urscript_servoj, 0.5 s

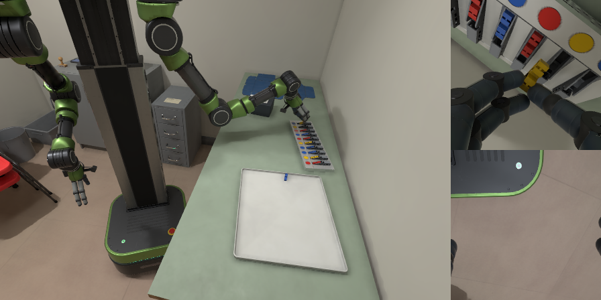R joints -4 -46 121 0 -105 -2, 116 -214 652, 15 3 -99, 98 9 15, 126, tips 0 -75 146, 12 74 147, -12 74 147. L joints 90 26 91 -19 -90 -75, 85 865 896, 33 55 -77, -91 -2 -41, 0, tips 0 10 145, 12 -10 147, -12 -3 144. Torso joints 557. Base. Camera 960 204 1476, -76 22 -62, 25 97 3
servoj([-0.0626, -0.8113, 2.1046, 0.0026, -1.8408, -0.0357]) # right
rq_move(0) # right
set_thumb([0.000, -0.075, 0.146]) # right
set_index([0.012, 0.074, 0.147]) # right
set_middle([-0.012, 0.074, 0.147]) # right
servoj([1.5770, 0.4512, 1.5811, -0.3403, -1.5792, -1.3162]) # left
rq_move(255) # left
set_thumb([0.000, 0.010, 0.145]) # left
set_index([0.012, -0.010, 0.147]) # left
set_middle([-0.012, -0.003, 0.144]) # left
set_torso([0.557])
set_base([0.000, 0.000, 0.0000])

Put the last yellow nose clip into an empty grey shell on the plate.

servoj([1.5950, 0.4623, 1.5080, -0.3509, -1.5189, -1.2641]) # left
set_thumb([0.000, 0.006, 0.143]) # left
set_index([0.012, -0.002, 0.144]) # left
set_middle([-0.012, -0.003, 0.145]) # left
set_base([0.000, 0.000, 0.0001])
